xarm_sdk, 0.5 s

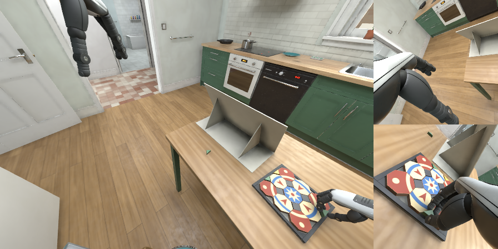R 360 -427 42, 0 0 -100, 77 64 0, 9, tips 15 33 125, 24 59 125, 6 56 126. L 401 236 468, 0 0 -100, -100 0 0, 96, tips 15 12 123, 21 -106 124, 4 -106 125. Base. Camera 154 16 542, 73 14 -67, 19 -98 0
right.set_servo_cartesian([360.2, -427.2, 42.1, -180.0, 0.3, 129.5])
right.set_gripper_position(82)
right.move_thumb(14.9, 33.2, 124.6)
right.move_index(23.8, 58.5, 125.3)
right.move_middle(6.3, 56.4, 125.9)
left.set_servo_cartesian([400.7, 235.6, 468.5, -179.9, 0.1, -90.0])
left.set_gripper_position(850)
left.move_thumb(15.2, 12.0, 123.1)
left.move_index(21.2, -105.7, 124.2)
left.move_middle(4.1, -106.2, 125.3)
base.move(0.0, 0.0, 0.0)

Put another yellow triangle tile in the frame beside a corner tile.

right.set_servo_cartesian([368.6, -466.6, 63.5, -180.2, 0.0, 127.3])
right.set_gripper_position(177)
right.move_thumb(14.8, 28.5, 124.5)
right.move_index(23.8, 64.2, 125.2)
right.move_middle(6.4, 64.1, 125.7)
base.move(-0.1, -0.2, 0.0)
